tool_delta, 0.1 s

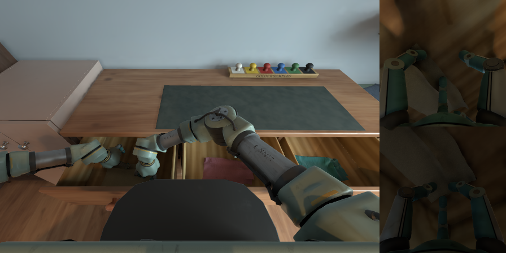R -192 683 262, -17 98 -3, 95 17 24, 26, tips 0 -21 147, 18 10 146, -18 11 147. L -351 693 345, 2 94 33, 6 -33 94, 70, tips 0 42 146, 37 -21 146, -37 -21 146. Base. Head 0 50. Camera 1350, 0 77 63, 100 0 0

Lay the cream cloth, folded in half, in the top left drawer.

R495500504503495481501t500500500i500500500m499500500 L500500501500500500501t500500500i500499500m500500500 B500500500
